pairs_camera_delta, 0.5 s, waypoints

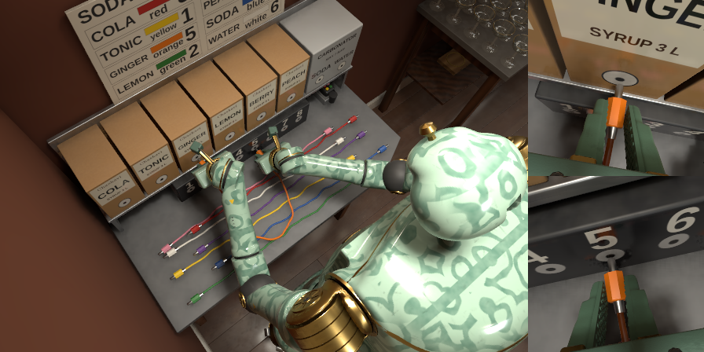R -6 -67 1309, -40 -14 91, 80 -54 27, 18. L -169 -30 1158, -41 -13 90, 79 -54 28, 17. Base. Camera 1212, 2 -43 -90

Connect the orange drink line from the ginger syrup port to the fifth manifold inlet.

R: position x=-16 y=-21 z=+8 rotation rx=+0.2 ry=-0.3 rz=+0.1 grip=-18 | L: position x=-16 y=-19 z=+7 rotation rx=+0.1 ry=+0.0 rz=+0.0 grip=-17 | base forward=+0 left=+0 turn_left=+0.0
